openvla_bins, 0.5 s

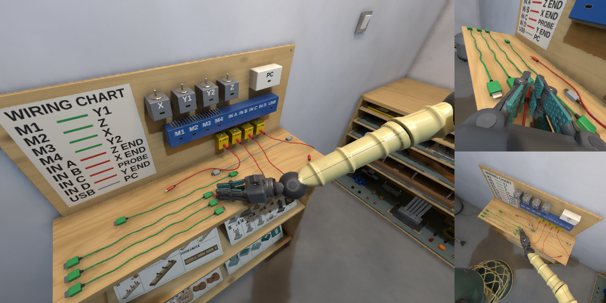R -15 138 703, -95 14 28, 13 -64 76, 11. Camera 1387, 1 -77 -64

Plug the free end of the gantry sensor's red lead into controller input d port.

139 82 102 127 143 141 0
